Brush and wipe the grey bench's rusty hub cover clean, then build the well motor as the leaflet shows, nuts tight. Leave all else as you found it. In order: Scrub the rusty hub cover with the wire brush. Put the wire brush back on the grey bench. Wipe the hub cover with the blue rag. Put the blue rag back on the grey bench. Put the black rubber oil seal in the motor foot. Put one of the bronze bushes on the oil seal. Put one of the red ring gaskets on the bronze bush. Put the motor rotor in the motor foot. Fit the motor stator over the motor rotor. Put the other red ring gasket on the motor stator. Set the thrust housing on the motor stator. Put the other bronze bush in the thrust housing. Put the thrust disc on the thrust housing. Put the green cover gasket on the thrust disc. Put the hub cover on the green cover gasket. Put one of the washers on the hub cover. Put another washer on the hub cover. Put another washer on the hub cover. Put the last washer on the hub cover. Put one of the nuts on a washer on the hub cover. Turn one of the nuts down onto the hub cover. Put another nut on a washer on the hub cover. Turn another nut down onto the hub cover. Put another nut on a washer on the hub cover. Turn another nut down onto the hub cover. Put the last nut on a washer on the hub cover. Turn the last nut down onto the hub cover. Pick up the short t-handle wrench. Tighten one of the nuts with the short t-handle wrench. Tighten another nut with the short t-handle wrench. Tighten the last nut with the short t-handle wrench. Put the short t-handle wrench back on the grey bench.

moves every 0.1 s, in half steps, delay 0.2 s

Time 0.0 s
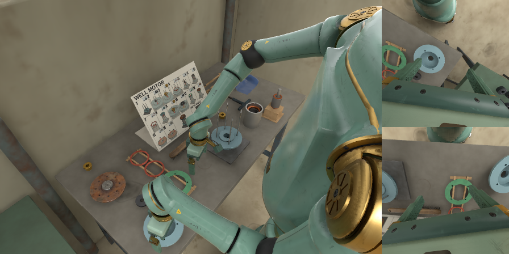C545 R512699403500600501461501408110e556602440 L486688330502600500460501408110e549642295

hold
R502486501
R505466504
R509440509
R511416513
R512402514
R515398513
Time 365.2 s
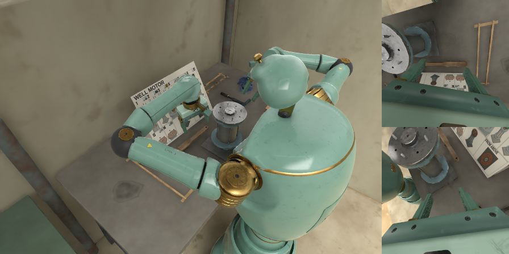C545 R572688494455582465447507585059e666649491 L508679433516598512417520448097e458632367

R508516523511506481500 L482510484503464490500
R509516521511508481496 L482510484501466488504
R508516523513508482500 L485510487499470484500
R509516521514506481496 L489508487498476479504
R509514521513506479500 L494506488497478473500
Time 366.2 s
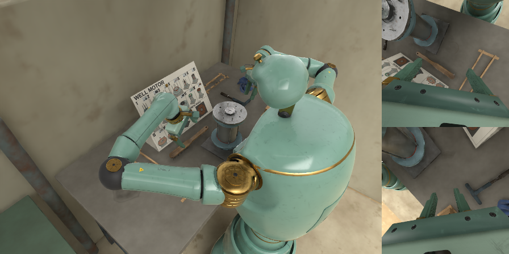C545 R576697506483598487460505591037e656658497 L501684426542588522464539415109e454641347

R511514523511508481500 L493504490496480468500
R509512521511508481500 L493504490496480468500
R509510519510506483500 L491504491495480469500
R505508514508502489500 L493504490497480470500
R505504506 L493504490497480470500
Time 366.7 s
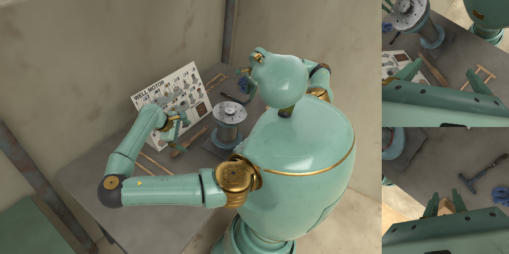C545 R578701512499600498466502594032e651660500 L499685424560575529492542409109e454648338

R502500501501500498503 L491504491498480469500
L491502491496480468500
R500498500500500500495 L491502491496480468500
L490502493497480470500
L490504493497480470500
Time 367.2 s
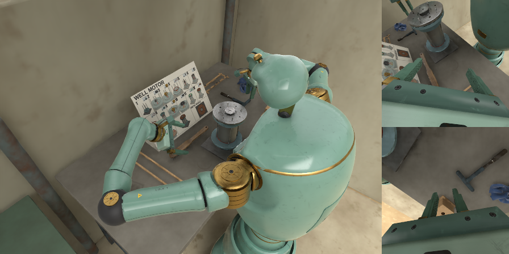C545 R578701513501600499466501594030e650660500 L497686422573557539520537409109e455653329

R501500498 L489504492495480469500
L489504492496480468500
L490502493498480469500e515536469
L490502493497480470500e521556468
L489504492495480469500e525566469
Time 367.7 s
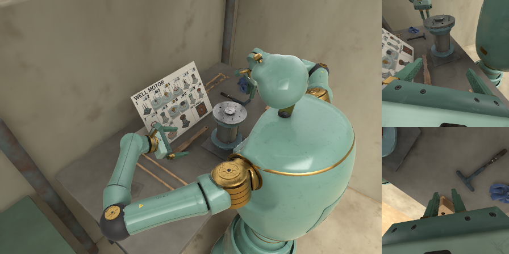C545 R579701513501600499466501594030e650660500 L494687420577537551545525414109e458659321

L487504491496480468500e528566468
L487502491498480469500e531562471
L489502492498482472500e532556474
L494500495499488482500e522536484
L498500499
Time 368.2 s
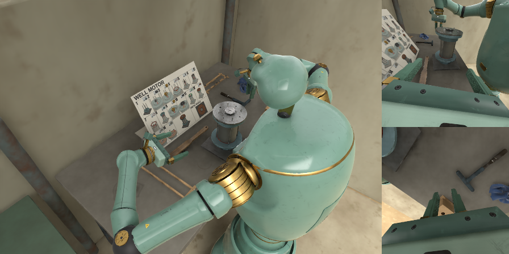C545 R578701513501600499466501594030e650660500 L490688418575518564564507423109e465675313

hold
hold
L498500499499496494500e508510496
L495500496498492489500e514518491
L496502495500494490500e511516491
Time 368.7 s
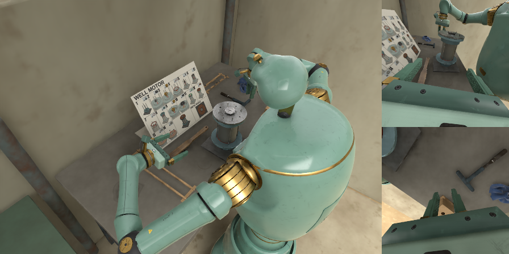C545 R579701513501600499466501594030e650660500 L490688418573515566566504425109e467677312

L500500497
hold
hold
hold
B499497503
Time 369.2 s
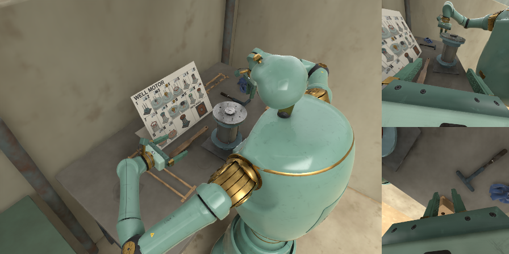C545 R579701513501600499466501594030e650660500 L489688417572512568568501427109e468679311

B498490509
B497483515
B496476521
B495470527
B494463532
B493458537
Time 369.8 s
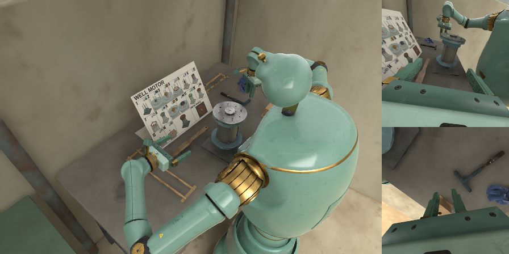C545 R578701517501600499462501592030e650660510 L493688417569512572572501431109e480679310

B492453541
B492450544
L500500500 B491446547
B491444549
B491443550
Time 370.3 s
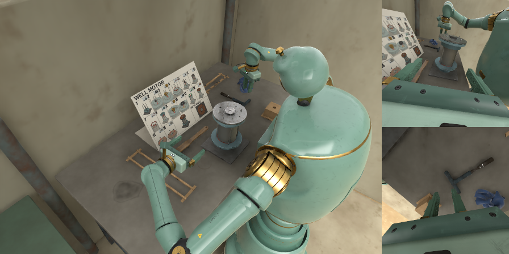C545 R577701528501600499449501586030e649660532 L507688417558512581581501442109e511679309

B491443551
B492445549
B492446547
B492448545
B492452542
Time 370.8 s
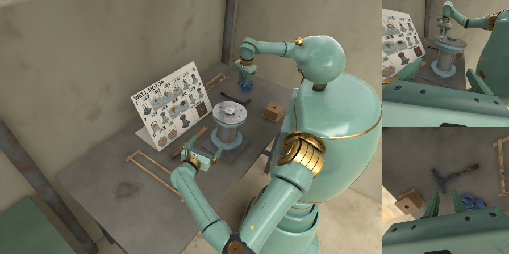C545 R572701542501600500434501575030e643660559 L524688420542512590590501457109e547679315

B493457538
B494463533
B494469528
B495475522
B497482516
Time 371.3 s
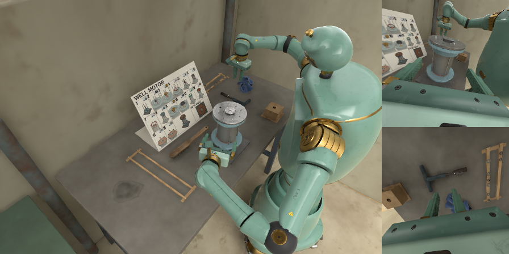C545 R567701552501600500424501566030e635660577 L536688425529512595595501470109e572679323

B498489510
hold
hold
hold
hold
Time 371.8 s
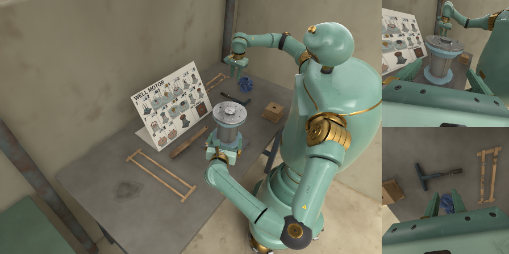C545 R565701555501600500422501562030e633660582 L540688427525512596597501474109e578679325

hold
hold
R484508508 L502498504
R465520521500500500503 L503498510e500512507
R442534535 L505498516e500520510
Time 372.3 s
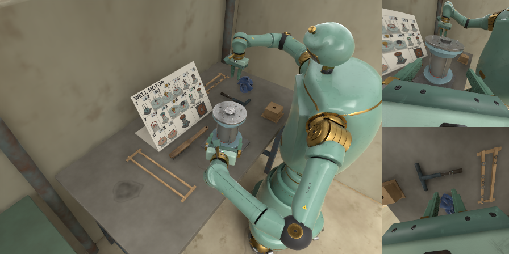C545 R564702556501600500422501562030e632660582 L540688427526512596597501474109e578679325

R428542544500500500495 L506500519e499520512
R420544548 L506498522
R418544552502500501500 L506498522
R420546548 L508498523
R425548545 L506498522
